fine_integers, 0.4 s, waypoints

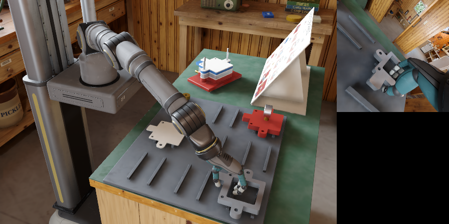R 623 -318 31, 0 0 -100, 100 -2 0, 34, tips 13 16 104, 18 62 105, 3 63 105. Base. Camera 712 -936 657, -31 78 -55, 93 37 -1
62331,-31816,3143,-22386,-21982,33,3381,1290,1613,10438,1754,6241,10484,312,6267,10511,0,0,0

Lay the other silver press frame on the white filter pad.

62338,-31722,2859,-22388,-21984,34,3397,1298,1591,10438,1758,6170,10485,310,6262,10515,-2,0,0
